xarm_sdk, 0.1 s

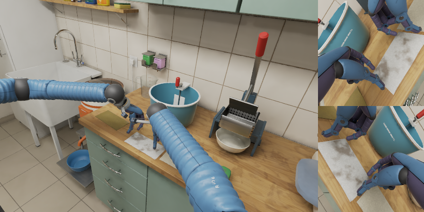R 749 -228 59, -7 -3 -100, 94 33 -8, 26, tips 16 12 145, 15 69 142, 6 36 80, -9 32 70. L 751 -80 62, -7 3 -100, -93 35 7, 26, tips 16 -12 144, 15 -69 142, 6 -36 80, -9 -31 70. Camera 179 -591 669, 72 46 -52, 57 -82 6
right.set_servo_cartesian([748.5, -228.0, 58.8, -175.6, 0.0, 109.4])
right.set_gripper_position(188)
right.move_thumb(16.0, 11.9, 144.5)
right.move_index(15.1, 69.5, 142.4)
right.move_middle(6.2, 35.6, 79.8)
right.move_ring(-8.8, 31.5, 70.3)
left.set_servo_cartesian([750.9, -80.1, 62.3, 175.9, 0.1, -110.5])
left.set_gripper_position(187)
left.move_thumb(15.7, -12.0, 144.2)
left.move_index(15.1, -69.4, 142.3)
left.move_middle(6.2, -35.8, 79.9)
left.move_ring(-8.6, -31.4, 70.4)

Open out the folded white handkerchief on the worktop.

right.set_servo_cartesian([748.3, -229.6, 53.8, -175.6, 0.0, 109.4])
right.set_gripper_position(203)
right.move_thumb(15.0, 8.9, 143.5)
right.move_index(15.1, 73.5, 142.4)
right.move_middle(6.4, 34.5, 80.0)
right.move_ring(-8.8, 31.6, 70.3)
left.set_servo_cartesian([751.7, -82.1, 56.5, 175.8, 0.1, -110.5])
left.set_gripper_position(204)
left.move_thumb(14.7, -9.0, 144.2)
left.move_index(15.1, -73.4, 142.3)
left.move_middle(6.1, -34.4, 80.1)
left.move_ring(-8.6, -31.4, 70.1)
